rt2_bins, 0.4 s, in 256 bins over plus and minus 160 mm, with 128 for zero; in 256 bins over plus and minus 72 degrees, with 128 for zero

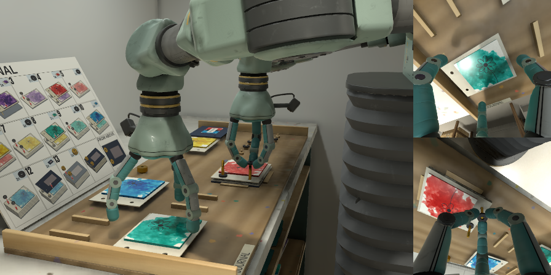R 396 56 62, 0 0 -100, -1 100 0, 14, tips 0 -14 146, 12 8 146, -14 9 146. L 470 348 59, 0 2 -100, 0 -100 -2, 130, tips 0 73 147, 63 -36 147, -63 -36 147. Base. Camera 201 937 325, 31 -92 -23, -95 -32 0

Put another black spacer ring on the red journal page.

0 128 129 127 128 128 128 255 128 128 128 128 128 128 128 128 128 128 128 128 128 128 128 22 128 128 128 128 128 128 128 128 128 128 128 128
